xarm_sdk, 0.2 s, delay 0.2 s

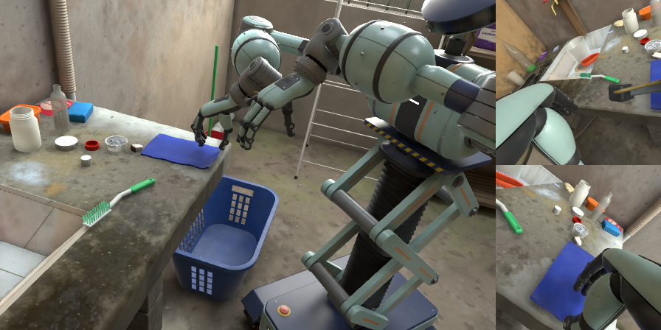R 546 -212 867, 0 1 -100, 75 -66 -1, 38, tips 15 20 124, 21 73 126, 4 74 125, -12 75 122. L 519 -18 988, 0 0 -100, -100 0 0, 96, tips 15 12 123, 21 -106 124, 4 -106 125, -13 -107 122. Camera 924 548 1343, -46 -71 -53, -87 47 13
right.set_servo_cartesian([545.7, -212.5, 866.9, -179.5, -0.7, 48.6])
right.set_gripper_position(340)
right.move_thumb(15.2, 20.0, 124.4)
right.move_index(20.5, 72.7, 125.6)
right.move_middle(4.4, 74.0, 125.3)
right.move_ring(-12.4, 75.1, 122.1)
left.set_servo_cartesian([518.5, -18.1, 988.2, 180.0, 0.1, -90.0])
left.set_gripper_position(850)
left.move_thumb(15.0, 11.9, 123.1)
left.move_index(21.1, -105.6, 124.2)
left.move_middle(4.0, -106.2, 125.3)
left.move_ring(-12.6, -106.9, 121.5)

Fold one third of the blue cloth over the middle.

right.set_servo_cartesian([545.0, -211.5, 851.8, -179.5, -0.5, 49.3])
right.set_gripper_position(307)
right.move_thumb(15.2, 22.0, 124.3)
right.move_index(20.5, 71.6, 125.0)
right.move_middle(4.4, 72.7, 125.2)
right.move_ring(-12.4, 72.7, 122.1)
left.set_servo_cartesian([518.6, -18.1, 988.1, 180.0, 0.0, -90.0])
